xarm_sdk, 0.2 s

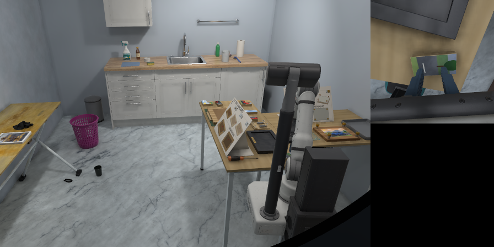R 491 -97 862, 0 0 -100, 44 -90 0, 33. Base. Camera -1052 489 1802, 90 5 -44, 5 -100 0
arm.set_servo_cartesian([491.3, -97.0, 861.8, -179.9, 0.0, 26.1])
arm.set_gripper_position(252)
base.move(0.0, 0.0, 0.0)

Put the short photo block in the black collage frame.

arm.set_servo_cartesian([491.9, -100.1, 861.1, -179.9, 0.0, 26.3])
arm.set_gripper_position(526)
